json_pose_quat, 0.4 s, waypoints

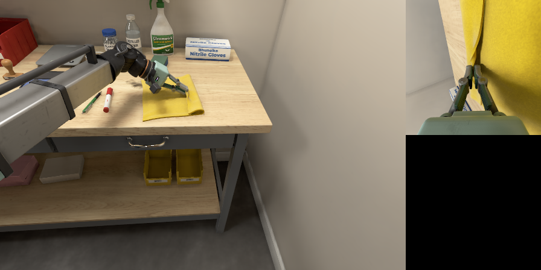R 770 -471 931, 11 -82 -56, -7 56 -83, 3. Base. Camera 45 -450 1357, 74 -11 -66, -9 -99 6
{"arm": {"position": [0.770, -0.471, 0.931], "rotation": [0.031, -0.056, 0.881, -0.468], "gripper": 0.003}, "base": [0.000, 0.000, 0.000]}

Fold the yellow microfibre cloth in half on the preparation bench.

{"arm": {"position": [0.764, -0.428, 0.947], "rotation": [0.031, -0.057, 0.881, -0.468], "gripper": 0.000}}
